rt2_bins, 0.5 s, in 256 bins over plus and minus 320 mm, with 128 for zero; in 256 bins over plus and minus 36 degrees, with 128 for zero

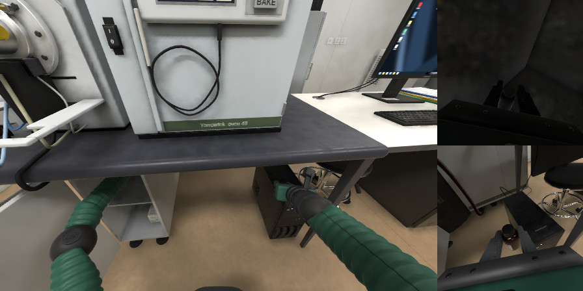R 518 -258 170, 80 -13 -59, -16 -99 0, 35. L 805 544 71, 75 50 -42, 56 -83 0, 35. Base. Head 0 34. Camera 121 1 637, 82 0 -57, 0 -100 0

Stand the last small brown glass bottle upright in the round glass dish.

0 128 128 128 128 128 128 188 128 128 128 128 129 128 207 128 128 128 128 128
